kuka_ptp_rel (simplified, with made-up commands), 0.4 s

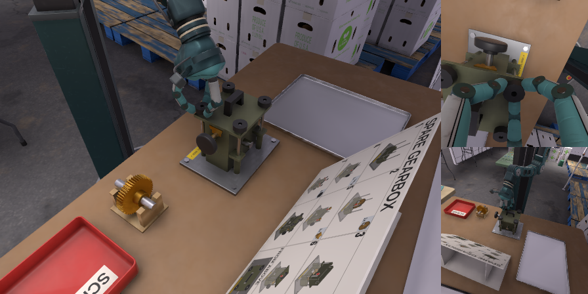R joints 76 1 101 9 -63 166, 187 -358 162, 0 0 -100, -46 89 0, 24, tips 0 -20 152, 18 10 151, -17 10 152. Torso joints 839. Base. Camera 120 -893 571, 14 69 -70, 98 -19 1

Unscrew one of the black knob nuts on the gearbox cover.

PTP_REL {A1 3.98, A2 1.90, A3 -1.39, A4 15.40, A5 -8.02, A6 -25.49}
GRIP(20.8)
SET_thumb({thumb_x 0.0, thumb_y 4.3, thumb_z -4.4})
SET_index({index_x -5.1, index_y -2.6, index_z -5.7})
SET_middle({middle_x 4.8, middle_y -2.5, middle_z -6.7})
